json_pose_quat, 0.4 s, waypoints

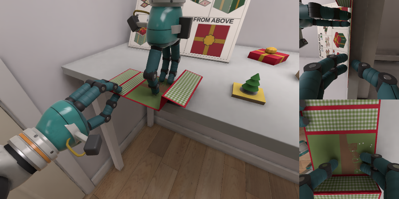R 450 20 17, 0 0 -100, 93 -38 0, 40, tips 0 -29 145, 12 28 146, -12 28 146. L 413 128 0, 93 -38 0, 0 0 -100, 6, tips 0 13 145, 12 -11 146, -12 -11 147. Base. Head 8 38. Camera 187 12 169, 78 11 -61, 14 -99 0
{"right": {"position": [0.450, 0.020, 0.017], "rotation": [0.000, -0.829, -0.559, -0.001], "gripper": 0.040, "thumb": [0.000, -0.029, 0.145], "index": [0.012, 0.028, 0.146], "middle": [-0.012, 0.028, 0.146]}, "left": {"position": [0.413, 0.128, 0.000], "rotation": [0.394, -0.394, 0.588, -0.587], "gripper": 0.006, "thumb": [0.000, 0.013, 0.145], "index": [0.012, -0.011, 0.146], "middle": [-0.012, -0.011, 0.147]}, "base": [0.000, 0.000, 0.000], "head": [0.138, 0.663]}

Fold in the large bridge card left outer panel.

{"right": {"position": [0.450, 0.020, 0.012], "rotation": [0.001, -0.829, -0.559, 0.000], "gripper": 0.041, "thumb": [0.000, -0.029, 0.146], "index": [0.012, 0.030, 0.147], "middle": [-0.012, 0.029, 0.147]}, "left": {"position": [0.420, 0.145, 0.000], "gripper": 0.016, "thumb": [0.000, 0.017, 0.145], "index": [0.012, -0.016, 0.146], "middle": [-0.012, -0.016, 0.147]}, "head": [0.135, 0.662]}
